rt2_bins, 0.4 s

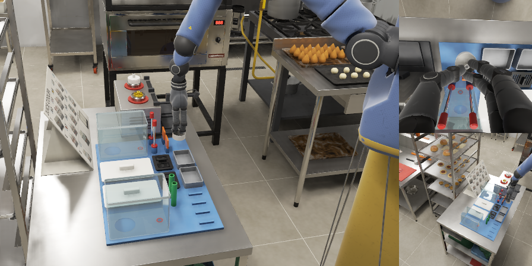R 243 -862 110, 1 2 -100, 72 69 2, 0, tips 0 -11 176, 15 14 179, -15 5 176. Base. Camera 1535 -42 1000, -75 -42 -51, -51 86 6

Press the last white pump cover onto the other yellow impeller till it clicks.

0 113 87 187 129 127 130 255 128 128 128 128 128 128 128 128 128 128 128 128
